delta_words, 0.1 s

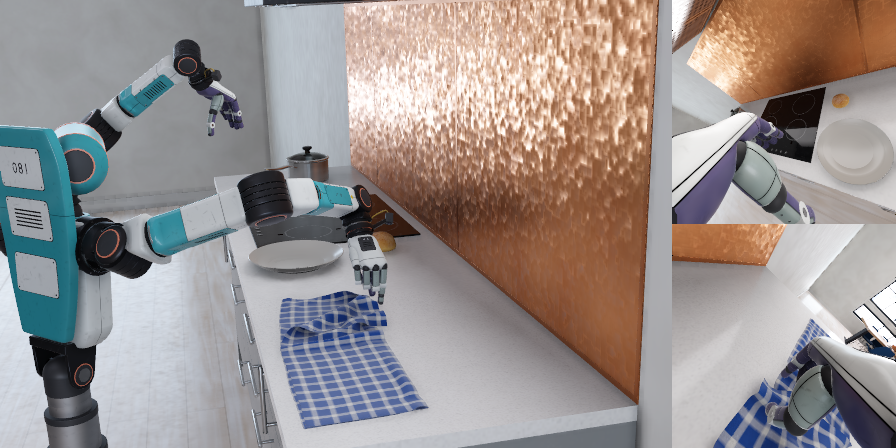R 60 638 1751, 0 100 0, 28 0 -96, 21, tips 15 19 122, 15 75 123, 6 36 87, -9 31 79, -18 32 70. L -310 301 2175, 0 100 0, -56 0 -83, 93, tips 15 10 122, 21 -103 119, 4 -105 123, -13 -106 119, -28 -102 98. Camera 1615, -1 26 97, 100 5 0

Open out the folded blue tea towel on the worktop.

R right 2 down 10 away 2 cw 3 open 1t500500500i500500500m499500500r500500499l500500500 L right 0
